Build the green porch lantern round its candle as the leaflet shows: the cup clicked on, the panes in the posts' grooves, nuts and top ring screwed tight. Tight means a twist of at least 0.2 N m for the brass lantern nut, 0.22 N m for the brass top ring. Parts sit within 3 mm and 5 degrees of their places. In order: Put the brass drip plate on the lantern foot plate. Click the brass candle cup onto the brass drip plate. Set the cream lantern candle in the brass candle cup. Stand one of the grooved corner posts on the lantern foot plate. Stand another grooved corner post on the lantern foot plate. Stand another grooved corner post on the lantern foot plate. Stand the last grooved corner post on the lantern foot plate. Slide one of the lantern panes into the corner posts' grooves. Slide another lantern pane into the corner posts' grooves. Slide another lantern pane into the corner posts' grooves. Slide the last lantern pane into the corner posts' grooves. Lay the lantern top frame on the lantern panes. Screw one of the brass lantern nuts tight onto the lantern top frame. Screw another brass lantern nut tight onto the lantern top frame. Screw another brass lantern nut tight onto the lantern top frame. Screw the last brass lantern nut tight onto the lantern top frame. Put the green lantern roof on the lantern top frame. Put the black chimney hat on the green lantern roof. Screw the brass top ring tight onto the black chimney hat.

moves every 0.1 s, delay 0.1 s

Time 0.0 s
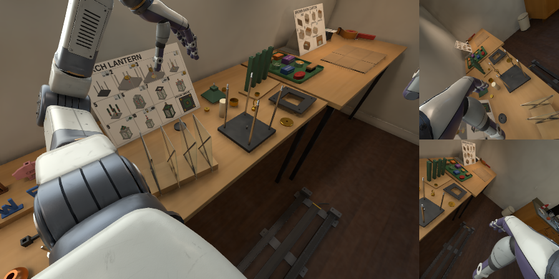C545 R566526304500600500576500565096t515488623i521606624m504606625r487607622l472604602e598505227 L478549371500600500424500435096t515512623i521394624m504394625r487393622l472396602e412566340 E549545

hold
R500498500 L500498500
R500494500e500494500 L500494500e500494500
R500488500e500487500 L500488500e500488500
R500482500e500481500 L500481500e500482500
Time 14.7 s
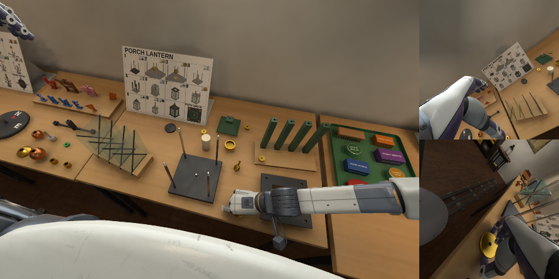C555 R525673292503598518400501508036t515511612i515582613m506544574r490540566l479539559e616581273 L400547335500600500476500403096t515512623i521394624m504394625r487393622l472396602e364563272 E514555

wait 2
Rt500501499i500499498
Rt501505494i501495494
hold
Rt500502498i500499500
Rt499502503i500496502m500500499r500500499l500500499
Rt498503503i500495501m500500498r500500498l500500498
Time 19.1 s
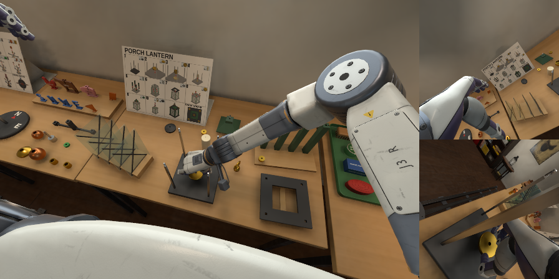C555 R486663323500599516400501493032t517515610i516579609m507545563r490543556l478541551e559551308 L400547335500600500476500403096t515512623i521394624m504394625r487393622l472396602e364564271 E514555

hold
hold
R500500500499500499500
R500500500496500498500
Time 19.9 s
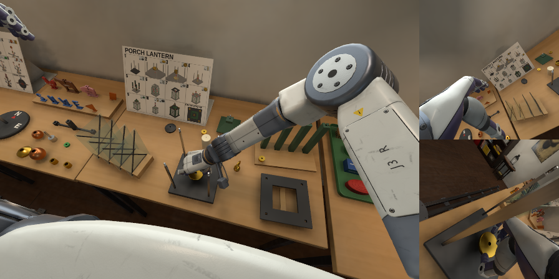C555 R486664323501599513400502493032t517515610i516579609m507545563r490543556l478541551e553548308 L400547335500600500476500403096t515512623i521394624m504394625r487393622l472396602e364564272 E514555

R501504500e505507500 Le500501500
R500503500
R500503500
R500504500
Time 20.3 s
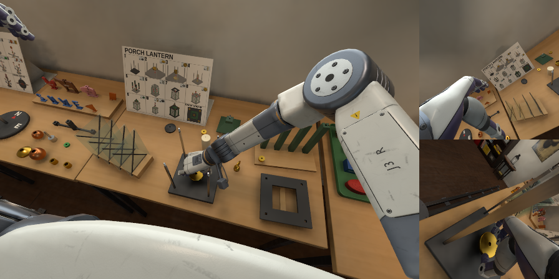C555 R486666323501599513400502493032t517515610i516579609m507545563r490543556l478541551e554550308 L400547335500600500476500403096t515512623i521394624m504394625r487393622l472396602e364564272 E514555

R500506500
R500506500
R500505500
R500503500
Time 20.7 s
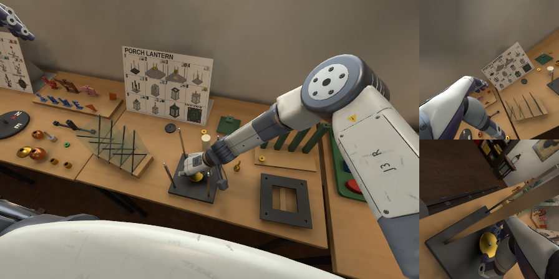C555 R486668323501599513400502493032t517515609i516579609m507545563r490543556l478541551e554553308 L400547335500600500476500403096t515512623i521394624m504394625r487393622l472396602e364564272 E514555

R500502500
R500499500
hold
hold
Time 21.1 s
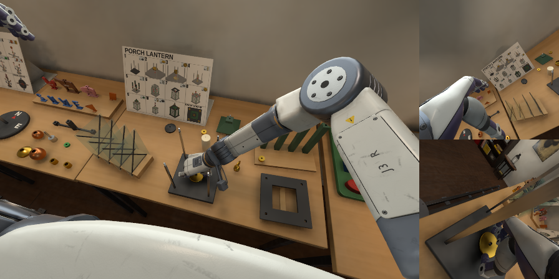C555 R486668323502599513400503493032t516515609i516579609m507545563r490543556l478541551e554553308 L400547335500600500476500403096t515512623i521394624m504394625r487393622l472396602e364564272 E514555

hold
hold
hold
R500500500t499513496i502487496
R500499500t500502500i500498500
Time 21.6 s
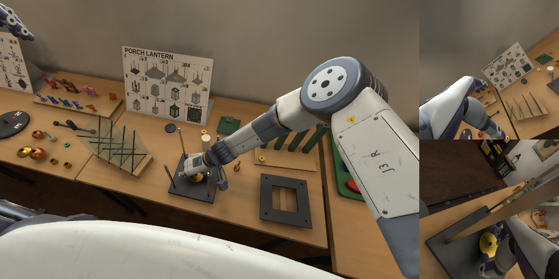C555 R486668323501599513400502493032t516515609i516579609m507545563r490543556l478541551e554553308 L400547335500600500476500403096t515512623i521394624m504394625r487393622l472396602e364564272 E514555

R500498500t500499502i500502503
R500496500t499499504i499502504
R500495500
R500494500t500498501i500502502m500499504r500500503l500499503
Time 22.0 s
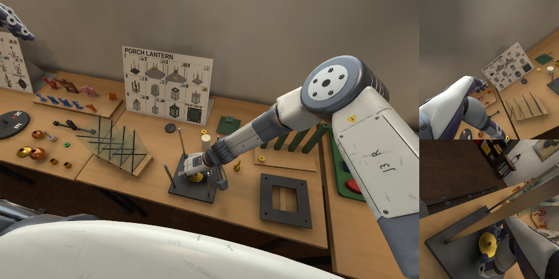C555 R486668323501599513400502493033t516514611i515581612m507545563r490543556l478541551e554552308 L400547335500600500476500403096t515512623i521394624m504394625r487393622l472396602e364564272 E514555

R500490500t500498500m500498507r500498506
R500485500t500498500i500501501m500498507r500499504l501497504
R500477500m499500506r500497504l501499504
R500470500t499499500m499500504r500499505l500500503e503472498
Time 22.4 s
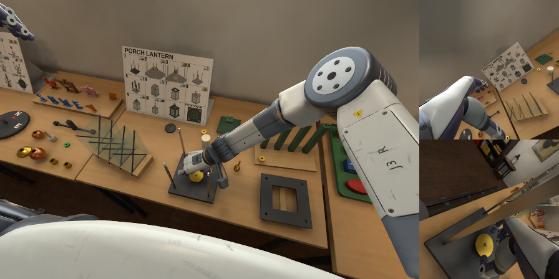C555 R486662323501599513400502493036t516512613i515583614m507543570r490542561l479539555e554545308 L400547335500600500476500403096t515512623i521394624m504394625r487393622l472396602e364564272 E514555

R500461500m500500503r500498503l500500503e503464496
R500454500m500500502r500500502e502457493
R500451500r500500501e500453490
R500450499l501500501e499454487
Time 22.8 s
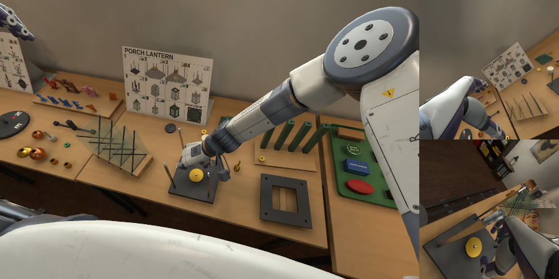C555 R486645323501599513400502493037t515511613i515583614m506543574r490540565l478539558e555529305 L400547335500600500476500403096t515512623i521394624m504394625r487393622l472396602e364564272 E514555

R500451499e500455485
R500451500e502458483
R500451501e503461482
R500454500e505465481
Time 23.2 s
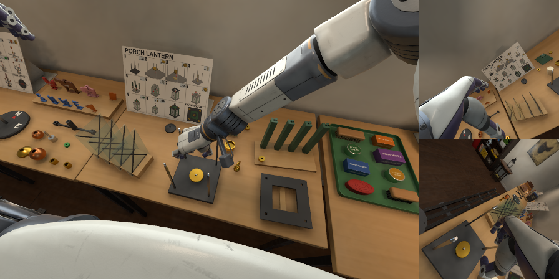C555 R486628323501599513400502493037t515511613i515583614m506544574r490540566l479539559e556515300 L400547335500600500476500403096t515512623i521394624m504394625r487393622l472396602e364564272 E514555

R500470499
hold
hold
R500501502
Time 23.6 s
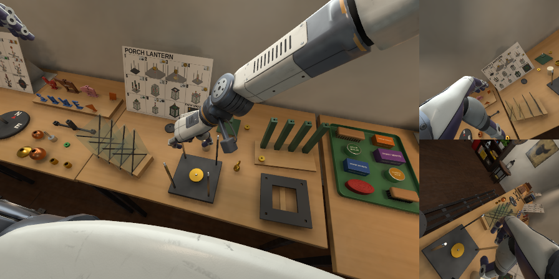C555 R486614323502599513400502493037t515511613i515583614m506544574r490540566l479539559e557505295 L400547335500600500476500403096t515512623i521394624m504394625r487393622l472396602e364564272 E514555

hold
Rt500499501i500501501
Rt501495506i499506507
Rt503488510i499515510
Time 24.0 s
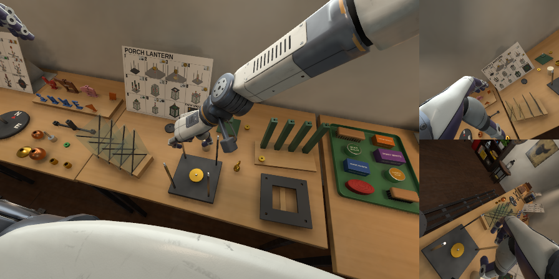C555 R486615323502599513400502493038t515511613i515584615m506544574r490540566l479539559e557505295 L400547335500600500476500403096t515512623i521394624m504394625r487393622l472396602e364564272 E514555

Rt500481509i501519508
Rt498483504i502515502
Rt499489501
Rt500495499
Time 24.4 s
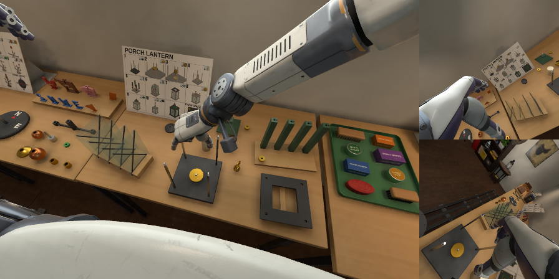C555 R486615323502599513400502493066t515492624i515604624m506544574r490540566l479539559e557505295 L400547335500600500476500403096t515512623i521394624m504394625r487393622l472396602e364564272 E514555

hold
Rt500499500
R502497502t500514501i500492500
R506488506500502500500t500518501i500489500
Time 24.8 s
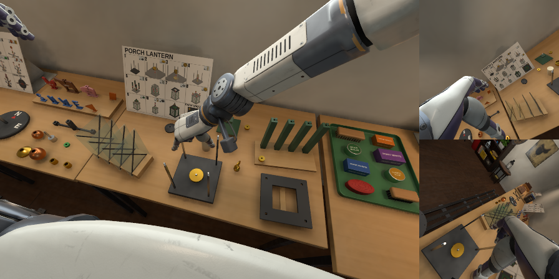C555 R486614323501599513400502493067t515490624i516601625m506544574r490540566l479539559e557505295 L400547335500600500476500403096t515512623i521394624m504394625r487393622l472396602e364564272 E514555

R512481513501504501500t500515501
R521486522502506501500i499490500
R529497531502507500500t500508500i500492500m500500499
R533511535501507500500t500502500i500498500m501500500
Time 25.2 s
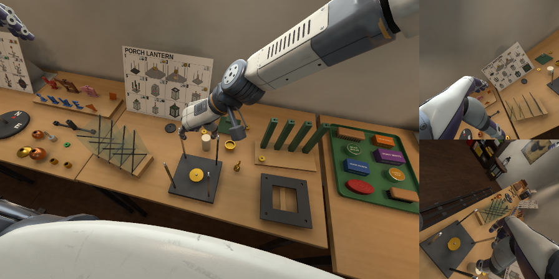C555 R494609332502599515400502501043t515506624i515586626m506544574r490540566l479539559e563503293 L400547335500600500476500403096t515512623i521394624m504394625r487393622l472396602e364564272 E514555

R533522535501507501500t500508500i500493500m500500499e518521511
R532532531502507501500t500501500i499500500m500500501e514526513
R529537528503507500500
R526541524503507500500t500498500i500502500
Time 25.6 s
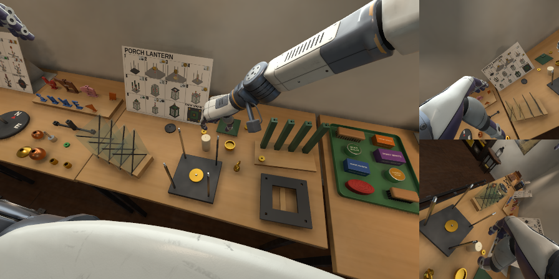C555 R506619343502599516400501509037t515511624i515583625m506544574r490540566l479539559e568510296 L400547335500600500476500403096t515512623i521394624m504394625r487393622l472396602e364563272 E514555

R524543522502507500500
R522546520502508500500
R519547518502507500500
R516549516502506500500
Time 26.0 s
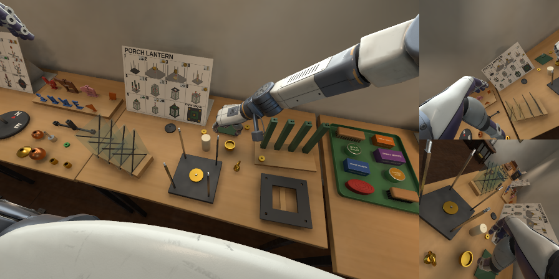C555 R516637353504598518402500520039t515509624i515584625m506544575r490540566l479539559e574526302 L400547335500600500476500403096t515512623i521394624m504394625r487393622l472396602e364563272 E514555

R513548513502505500500
R509543509
R505533505
R501518502
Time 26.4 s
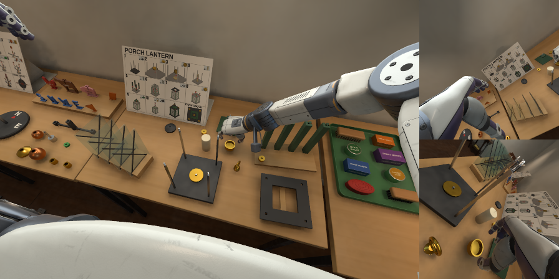C555 R521657358505598520403500525039t515509624i515584625m506544575r490540566l479539559e577548305 L400547335500600500476500403096t515512623i521394624m504394625r487393622l472396602e364563272 E514555

hold
hold
hold
R502501503
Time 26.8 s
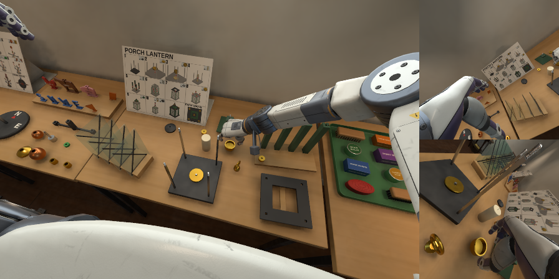C555 R521659358505598520403500525039t515509624i515584625m506544575r490540566l479539559e577549305 L400547335500600500476500403096t515512623i521394624m504394625r487393622l472396602e364563272 E514555

R502504505
R502507503
R500510501
R500514500
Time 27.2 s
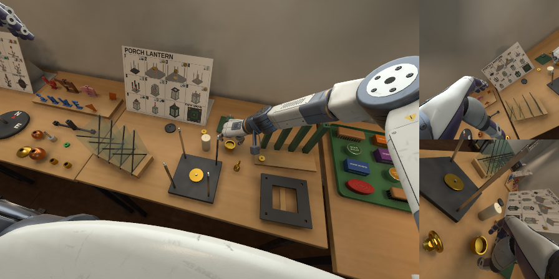C555 R521661359505598520403500525039t515509624i515584625m506544575r490540566l479539559e577551305 L400547335500600500476500403096t515512623i521394624m504394625r487393622l472396602e364563272 E514555

R500518500
R501515500
R500510500
hold
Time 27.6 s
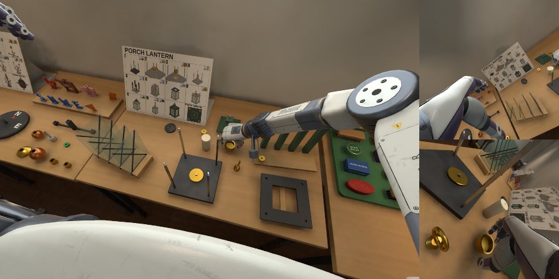C555 R521667359505598520403500525039t515509624i515584625m506544575r490540566l479539559e576557305 L400547335500600500476500403096t515512623i521394624m504394625r487393622l472396602e364563272 E514555

hold
hold
Rt500505500i500495500
hold
Ri500495500
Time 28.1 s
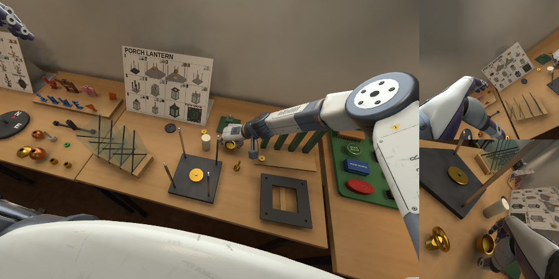C555 R521668359505598520403500525036t515511624i515582625m506544575r490540566l479539559e576558305 L400547335500600500476500403096t515512623i521394624m504394625r487393622l472396602e364563272 E514555

Rt500504500i500495500
Ri500495500
Rt500503500i500495500
Rt500504500i500495500
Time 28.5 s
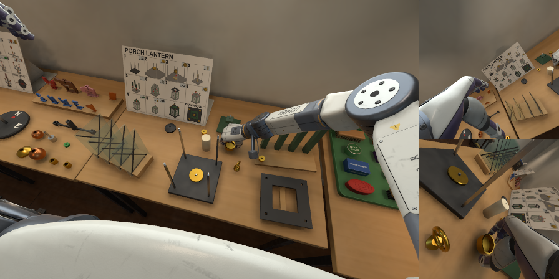C555 R521667359505598520403500525028t515516624i515576626m506544575r490540566l479539559e576558305 L400547335500600500476500403096t515512623i521394624m504394625r487393622l472396602e364563272 E514555

Rt500504500i500495500
Rt500504500i500497500
Rt500501500
Rt500507499i501492498m500500498r500500499
Rt501514497i502485496m500500497r500500497l500500498
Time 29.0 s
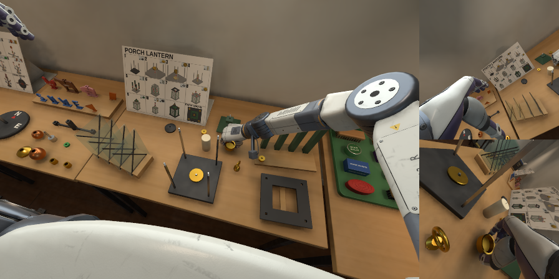C555 R521667359505598520403500525025t515518625i515573626m506544575r490540566l479539559e576558305 L400547335500600500476500403096t515512623i521394624m504394625r487393622l472396602e364563272 E514555

Rt501518496i502482495m500500497
Rm500500497r500500497l501500497
R500500500t501518496i502483496m500500497r500500497
Rm500500497l501501498
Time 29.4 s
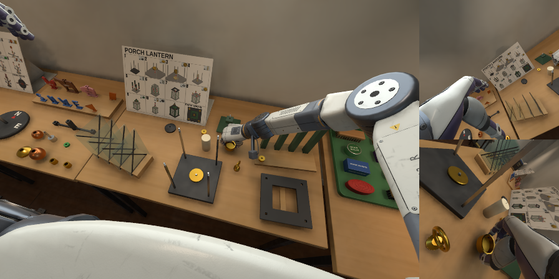C555 R521668359505598520403500525022t515520624i515571625m506544571r490540563l479539556e576558305 L400547335500600500476500403096t515512623i521394624m504394625r487393622l472396602e364563272 E514555

R500497500m500500497r500500497l500500498
R500493500
R500486501m500500497r500501497l500500498
R500480500
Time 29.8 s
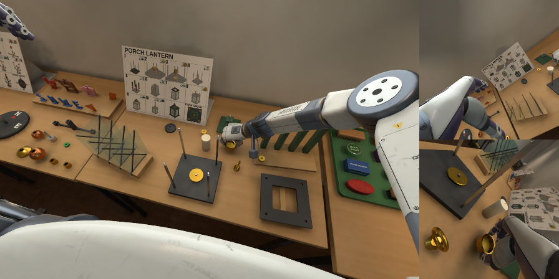C555 R521666359505598520403500525022t515520624i515571625m506544567r490540560l479539554e576557305 L400547335500600500476500403096t515512623i521394624m504394625r487393622l472396602e364563272 E514555

R500481500m500500497r500501498l500501498
R500489500
R500497500
Rm500501498r500501499l500501499
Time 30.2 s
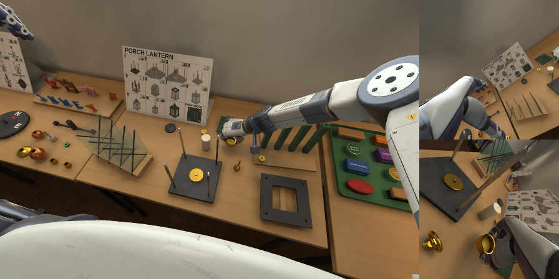C555 R521660359505598520403500525022t515520624i515571625m506544564r490541557l479540552e577551305 L400547335500600500476500403096t515512623i521394624m504394625r487393622l472396602e364563272 E514555

hold
R500496499
R496479497500499500500t502517497r499501499l500501499
R493460495500497500500
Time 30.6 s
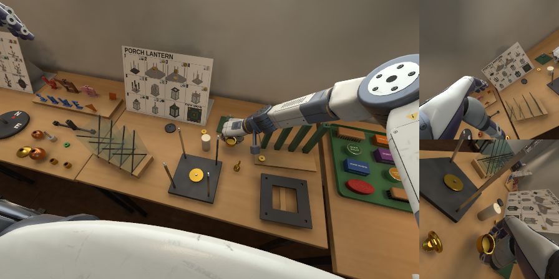C555 R521659359505598520403500525023t515520624i515571625m506545562r490542557l478541551e577550305 L400547335500600500476500403096t515512623i521394624m504394625r487393622l472396602e364563272 E514555

R490449493500496500500
R488447491499496500500
R486447490499496500500
R484448489499496500500
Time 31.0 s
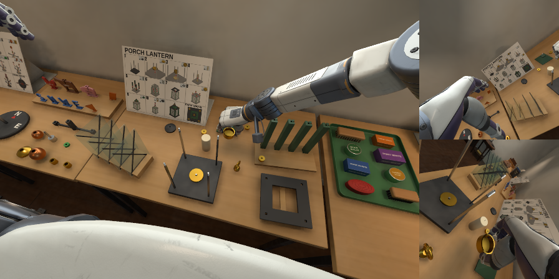C555 R517638356504598520402500520023t515520624i515571625m506545562r490542556l478542551e576533303 L400547335500600500476500403096t515512623i521394624m504394625r487393622l472396602e364563272 E514555

R479452487500495500500
R473455485500495500500
R468461482499496500500
R464466478499496500500
